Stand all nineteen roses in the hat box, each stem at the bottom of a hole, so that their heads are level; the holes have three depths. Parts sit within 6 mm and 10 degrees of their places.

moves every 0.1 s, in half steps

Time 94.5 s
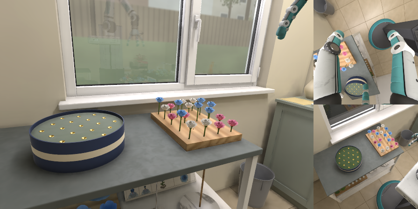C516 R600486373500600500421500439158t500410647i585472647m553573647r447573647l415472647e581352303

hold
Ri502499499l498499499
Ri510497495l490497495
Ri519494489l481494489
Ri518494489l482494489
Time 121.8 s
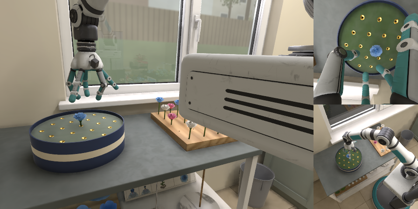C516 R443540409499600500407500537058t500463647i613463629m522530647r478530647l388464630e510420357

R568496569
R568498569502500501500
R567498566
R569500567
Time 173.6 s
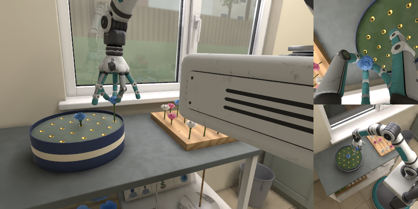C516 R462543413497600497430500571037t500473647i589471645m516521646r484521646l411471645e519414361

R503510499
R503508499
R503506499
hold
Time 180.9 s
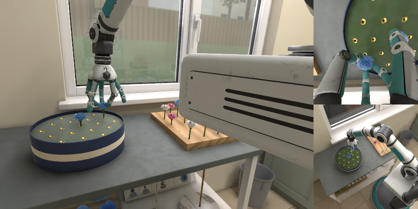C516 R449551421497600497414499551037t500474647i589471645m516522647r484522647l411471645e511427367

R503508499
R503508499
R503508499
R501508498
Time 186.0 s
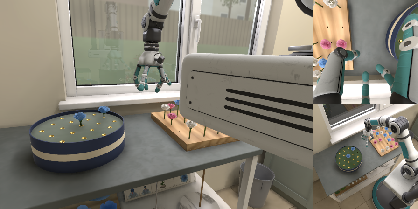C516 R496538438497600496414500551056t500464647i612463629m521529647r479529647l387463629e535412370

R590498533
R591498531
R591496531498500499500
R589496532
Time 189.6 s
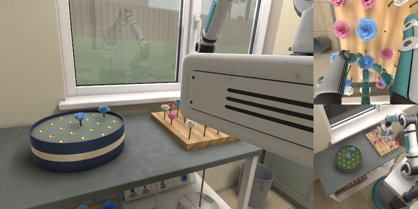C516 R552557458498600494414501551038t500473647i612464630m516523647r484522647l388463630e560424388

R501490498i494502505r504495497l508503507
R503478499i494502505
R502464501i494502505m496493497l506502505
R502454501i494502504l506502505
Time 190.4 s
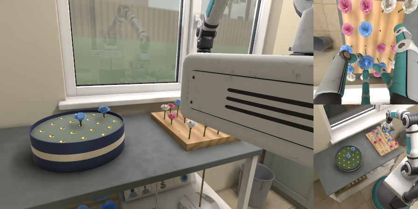C516 R551540459498600495414501550038t500474647i597468641m516523647r484522646l401468640e560415381

R434456485501490498500i493502504
R418480480501488498500i495502503r503496498l504501502
R411492477500488500500
R409496476500488500500
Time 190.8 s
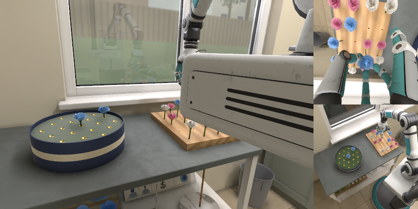C516 R534534455499600495410501543038t500474647i590471645m516523647r484522646l405469643e552412377

R409496476502488501500i499501501l503501501
R410496474502488501500
R410494474502486501500i499500500l504501502
R412494475502488501500
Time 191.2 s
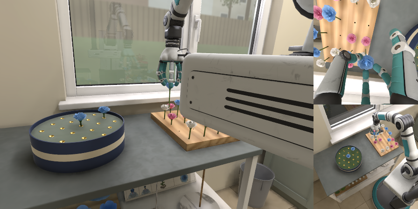C516 R514533450500600496406501534038t500474647i589471645m516523647r484522646l408470644e543412374

R412496475502488501500
R410496474502488501500
R409494476502488501500
R411492477502488501500
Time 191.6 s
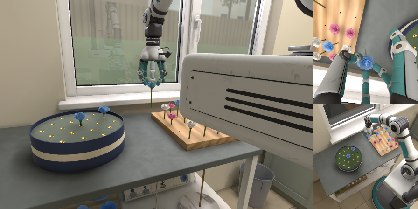C516 R493533444500600498403501525038t500474647i589471645m516523647r484522646l410471645e534413371

R412492475500488500500
R413494474500486500500
R413496476501486503500
R414494479501488503500
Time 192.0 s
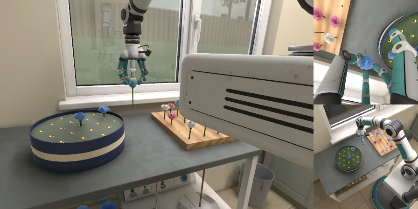C516 R473532439500600498401501515038t500474647i589471645m516523647r484522646l410471645e525417369

R412494478502488501500
R411494477502488501500
R413494476502488501500
R418494477502488501500
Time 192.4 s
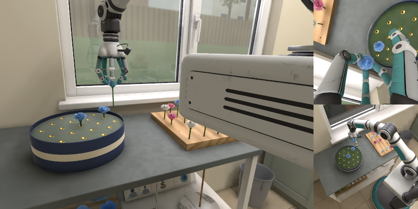C516 R453531434501600499400501506038t500474647i589471645m516523647r484522646l410471645e516423368

R428494479502492501500m495494497r504496498
R438496482502494501500
R454504487
R469514490
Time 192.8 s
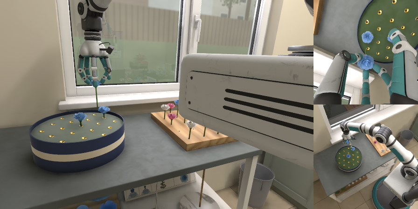C516 R439531430501600500400501501038t500474647i589471645m516523647r484522646l410471645e509429367

R484520495499500502500
R497518498
R503510499
hold
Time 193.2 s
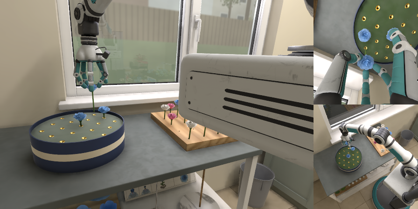C516 R436535429500600500400501501038t500474647i589471645m516523647r484522646l410471645e507432367

hold
hold
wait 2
R506498501
hold
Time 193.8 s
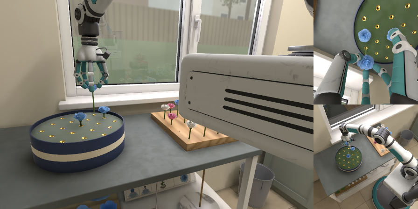C516 R437535430500600500400500501038t500474647i589471645m516523647r484522646l410471645e507432367

hold
hold
R503500499
R504504498
R504508498
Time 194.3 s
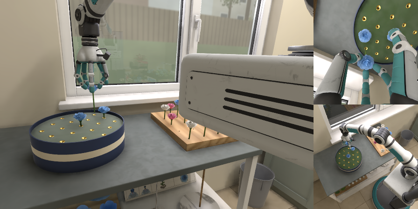C516 R437536430500600500400500501038t500474647i589471645m516523647r484522646l410471645e507432367

R503508499
R503508499
R503508499
R503510499t500507497m496493496
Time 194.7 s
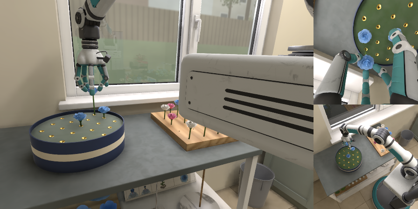C516 R437538430500600500400500501038t500474647i589471645m516523647r484522646l410471645e507433368

R503510499
R503508499
R503508499
R503510499
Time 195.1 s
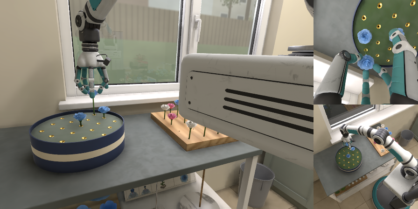C516 R437541430500600500400500501038t500474647i589471645m516523647r484522646l410471645e506435368

R503510499
R503510499
R503508499
R503508499
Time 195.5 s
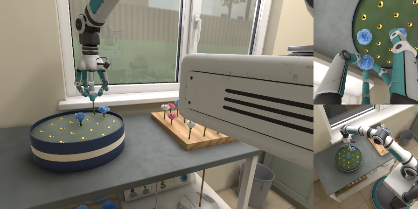C516 R437543430500600500400500501038t500474647i589471645m516523647r484522646l410471645e506436369

R503508499
R503506499
R503504499
R504504500
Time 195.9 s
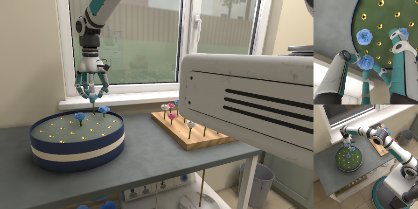C516 R437545430500600500400500501038t500474647i589471645m516523647r484522646l410471645e505437369

R504504500
R503504499
R504502498
R504502498
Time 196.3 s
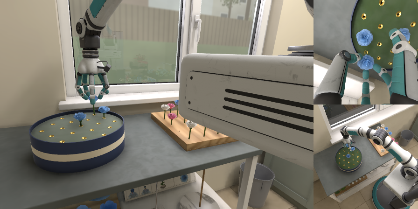C516 R437546430500600500400500501038t500474647i589471645m516523647r484522646l410471645e505437369

R503502499
R503506499
R503508499
R503508499
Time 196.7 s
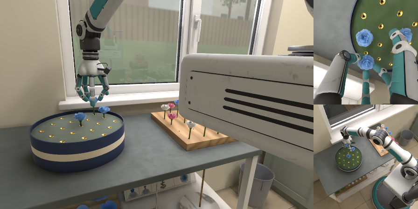C516 R437548430500600500400500501038t500474647i589471645m516523647r484522646l410471645e505438369

R503508499
R503508499
R503506499
R503504499
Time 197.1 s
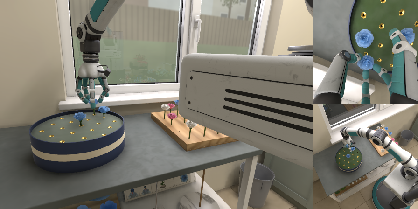C516 R437550430500600500400500501038t500474647i589471645m516523647r484522646l410471645e504440370

R503502499
R503502499
hold
R503502499
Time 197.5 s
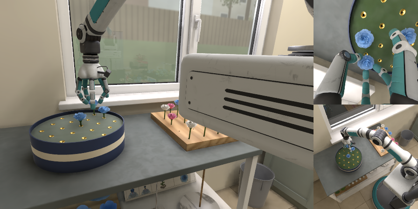C516 R437551430500600500400500501038t500474647i589471645m516523647r484522646l410471645e504440370

R504502498
R504504498
R503504499
R503508499
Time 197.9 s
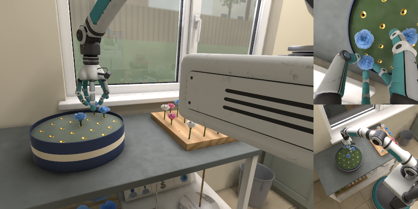C516 R437553429500600500400500501038t500474647i589471645m516523647r484522646l410471645e504441370

R502508501
R502508501
R503506499m495494497
R503504499
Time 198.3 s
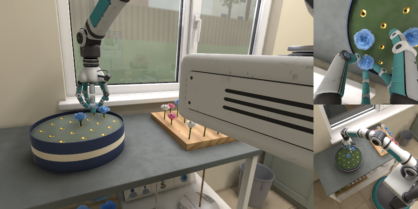C516 R437555430500600500400500501038t500474647i589471645m516523647r484522646l410471645e504442370

R503502499
R504502500
R504502500
R504504498
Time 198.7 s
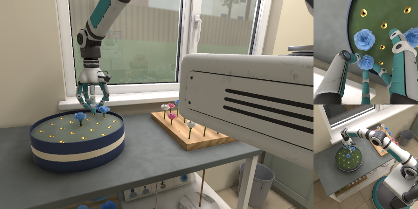C516 R437555430500600500400500501038t500474647i589471645m516523647r484522646l410471645e504443371

R504506498
R503498499
hold
hold
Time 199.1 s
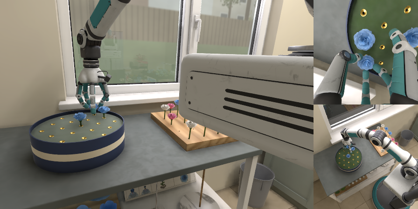C516 R437555430500600500400500501038t500474647i589471645m516523647r484522646l410471645e503443371

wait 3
R504498498t500505498m498496499r502497499
Rt500501500m500499500r500499500
Rt500499500m500501500r500501500
Rr500501500
Rt500499500m501501500r500501500
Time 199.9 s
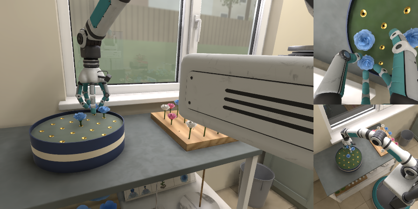C516 R437555430500600500400500501041t500473647i589471645m516524647r483524647l410471645e504442371

Rt500499500r499501500
Rt500495500m503503500r498503500
Rt500494500i511497494r497504500l490497494
Ri516495491l487496492
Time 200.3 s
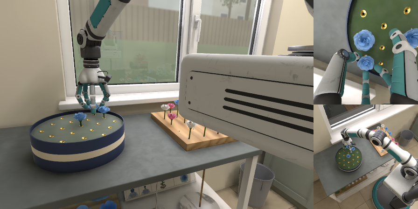C516 R437555430500600500400500501047t500469647i591470644m519526647r482526647l409470644e504442371

Rm501500500r499501500l484495490
Ri512496491l488496491
Ri509497492l490497492
Ri508497494l493498494
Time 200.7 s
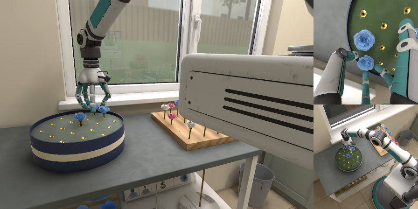C516 R437555430500600500400500501050t500467647i608465633m520527647r480527647l392465633e504442371

hold
hold
R503490499i501500499
R503480499
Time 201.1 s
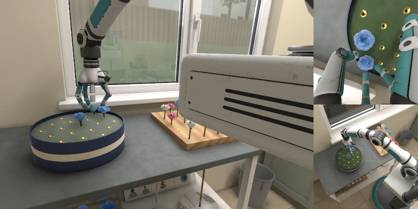C516 R437555430500600500400500501050t500467647i612463629m520527647r481527647l388464630e504442370

R502468501
R502460501
R504452500
R509448501m500501500r499500500
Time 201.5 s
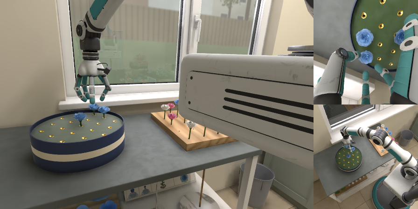C516 R437547430500600500400500501050t500467647i612464629m520527647r481527647l388464630e505438369

R526446507t500498500m502502500r498502500
R547454515
R568472524
R579490528501500503500
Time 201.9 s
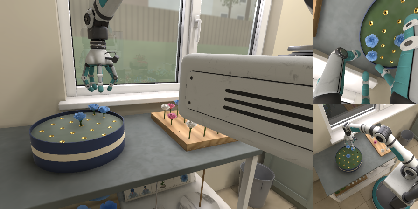C516 R446538433500600500400500501055t500465647i613464629m521528647r479529647l388464630e511429369

R584500532
R586500533
R584500532
R584500532500500500500
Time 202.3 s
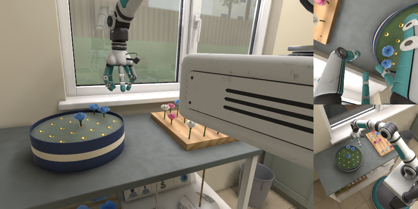C516 R464538440499600500400499501055t500465647i613464629m521529647r479529647l388464630e520423372

R584498532
R585498530502500501500
R588498529
R588500529
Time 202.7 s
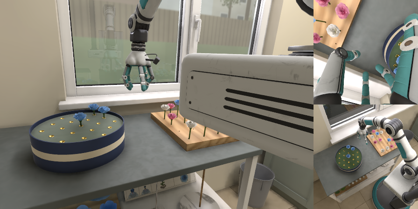C516 R482538447498600501400498501055t500465647i613464629m521529647r479529647l388464630e529419374

R584498532500500500500
R583500533
R584500532502500501500
R582500530
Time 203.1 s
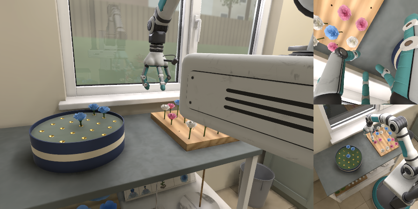C516 R501539455497600501400497501055t500465647i613464629m521529647r479529647l388464630e537418377

R583500529
R585500530500500500500
R585500530
R581504529502500501500
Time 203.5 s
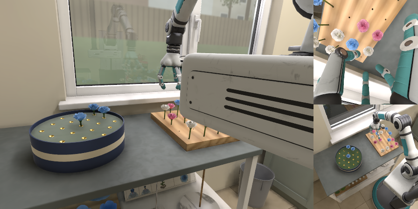C516 R519539462496600501400496501055t500465647i613464629m521529647r479529647l388464630e546418381

R565520524
R546538517500500500500
R522550509
R507552504
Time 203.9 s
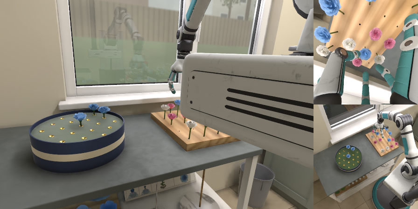C516 R529547466496600501400496500055t500465647i613464629m521529647r479529647l388464630e550423386

R498546499
R497538501
R497528501
R500518500
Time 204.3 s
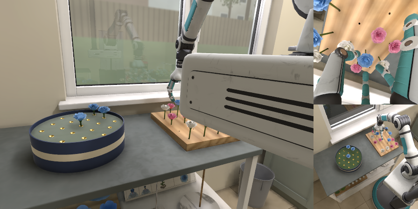C516 R529556467496600501400496501055t500465647i613464629m521529647r479529647l388464630e549428389

R501508498
hold
hold
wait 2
R499498497
